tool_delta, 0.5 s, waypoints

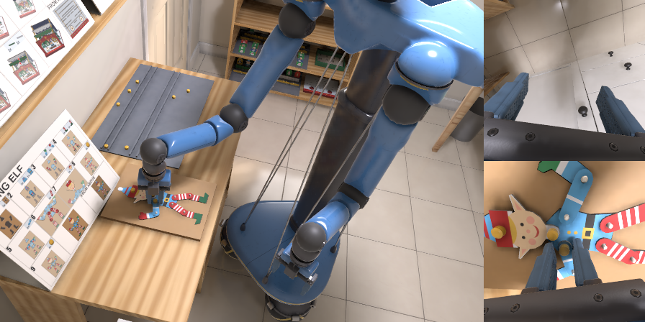R -134 1085 792, 0 100 0, 100 0 5, 25. L 291 1093 549, -2 100 -2, 77 0 -63, 94. Base. Camera 1120, 10 74 67, 99 -13 0

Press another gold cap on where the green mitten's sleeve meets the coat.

R500500473 L500500500 B500500500
